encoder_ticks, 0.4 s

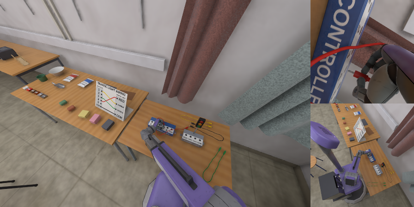R joints -57 60 91 -83 -72 42, 511 311 81, 48 -81 -34, 87 50 4, 0, tips 18 36 104, 19 58 104, 7 33 72, -8 28 67, -17 31 59. Torso joints 709. Base. Head 23 49. Camera 27 203 926, 61 26 -75, 39 -92 0
1404,2726,91,1101,1228,2525,0,18,36,104,19,58,104,7,33,72,-8,28,67,-17,31,59,709,0,0,2048,2309,2601

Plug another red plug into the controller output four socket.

1404,2724,92,1101,1229,2527,0,18,38,103,20,53,101,7,33,72,-8,28,65,-16,31,60,709,0,0,2048,2308,2601
